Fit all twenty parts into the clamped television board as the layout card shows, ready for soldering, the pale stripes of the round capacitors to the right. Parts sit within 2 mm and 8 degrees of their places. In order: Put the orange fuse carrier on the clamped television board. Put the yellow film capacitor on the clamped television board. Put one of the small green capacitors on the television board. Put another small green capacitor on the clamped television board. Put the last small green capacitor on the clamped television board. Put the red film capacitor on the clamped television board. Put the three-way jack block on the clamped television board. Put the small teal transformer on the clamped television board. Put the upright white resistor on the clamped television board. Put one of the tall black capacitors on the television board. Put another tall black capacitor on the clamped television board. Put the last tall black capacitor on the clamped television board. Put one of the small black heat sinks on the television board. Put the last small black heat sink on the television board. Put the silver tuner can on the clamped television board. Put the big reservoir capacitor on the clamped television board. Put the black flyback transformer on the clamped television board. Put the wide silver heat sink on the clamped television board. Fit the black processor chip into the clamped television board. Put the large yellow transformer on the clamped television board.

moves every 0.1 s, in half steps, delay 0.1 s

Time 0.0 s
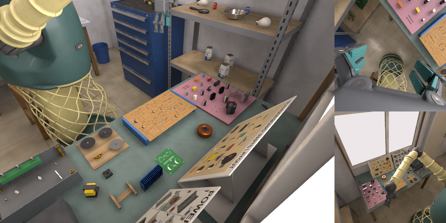C542 R496582509500600500472500404112e447508400

hold
R500502500500502500500
R502504499500504500497
R510506494500508500500
R517508490500514500497
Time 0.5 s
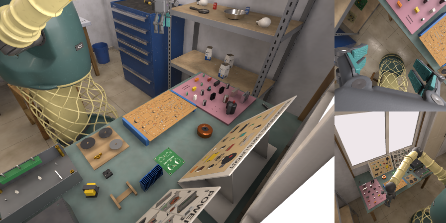C542 R496583508500600500470500405109e447508400

R525512486500520500500
R530514483500526500497
R533518480500530500500
R535520479500534500496
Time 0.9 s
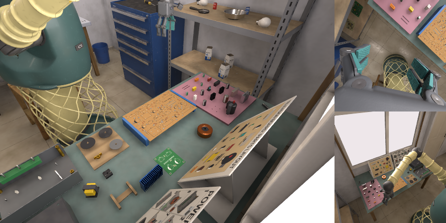C542 R502586505500600500455500411102e447509400

R537520477500534500500
R537520477500534500497
R537520477501534498500
R537520477499534498496
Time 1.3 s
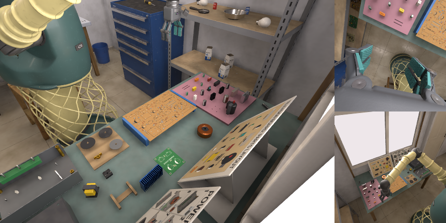C542 R510590500499600500433500425094e448511400

R536522477498534499500
R534522481500534500496
R534522481500534500500
R535520479501534498497
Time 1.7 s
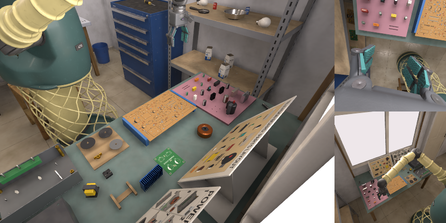C542 R518595495499600500416499445085e449512400

R536520477501534498500
R536518477500534500496
R536518477498534499500
R537520477498534499496
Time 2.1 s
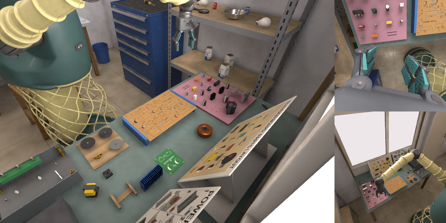C542 R526599490499600500405499468077e450514401

R537518477501534498500
R539520478501534498497
R539520478500534500500e507506512
R537522479500534500495
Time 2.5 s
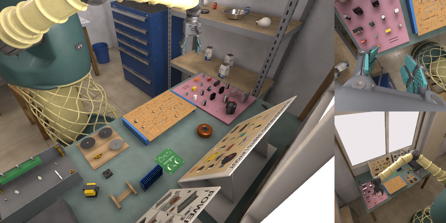C542 R534604485500600500400500494069e452517403

R537520479499534498500
R536520477499534498497
R537520477500534500500
R537522479500534500496
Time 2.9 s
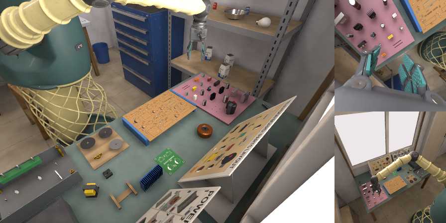C542 R542608481500600500402500520060e454519405

R537522479500534500500
R535520479501534498496
R536518477499536498500
R537520477498534499496
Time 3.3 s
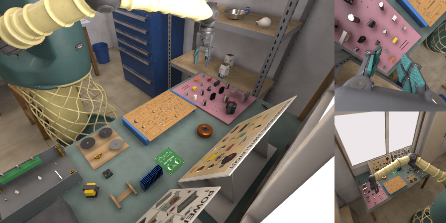C542 R551613476499600500410499544052e456523408

R537522479500532500500
R534520482501530498500
R528514483501528498500
R523512486498522499497
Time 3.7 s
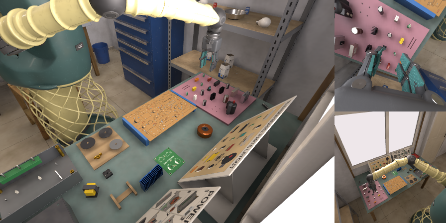C542 R558617472499600500424499564048e459528411

R518510488498516499500
R512508495501510498500
R505502497
R501500498500502500500
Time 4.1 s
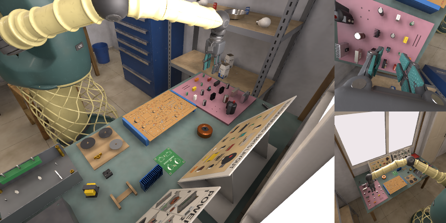C542 R562619469500600500431500572045e460530413

hold
hold
hold
R501498498
R499498498 B500500501
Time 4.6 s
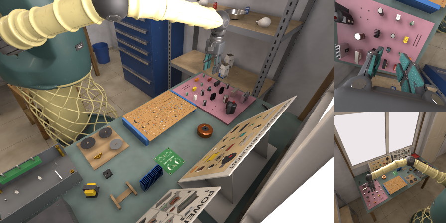C542 R562619469499600500431500573045e460531413

R499500498 B500500502
R499500498 B500500503
R499500496 B500500504
R500500492500502500500 B500500505
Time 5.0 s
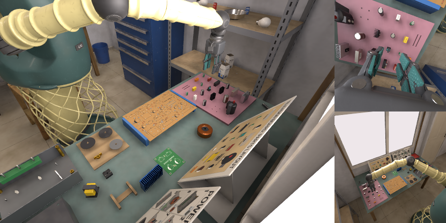C542 R562619470499600500431500572045e460531413

R499500489 B500500506
R497498487 B500500507
R497498482500502500500 B500500507
R498500479 B500500508
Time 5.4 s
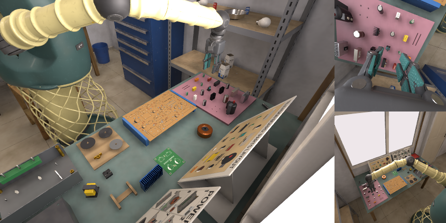C542 R562619471499600500430500572045e461530413

R496500476500504500500 B500500509
R496500476e493488488 B500500510
R495498474500504500500 B500500511
R495498472500504500500 B500500512
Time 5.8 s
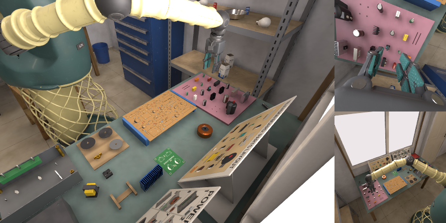C542 R562619472500600500430500572045e462529413

R495500467500504500500 B500500513
R496500463500504500500 B500500514
R494500461500504500500 B500500514
R495500459498506499500 B500500515
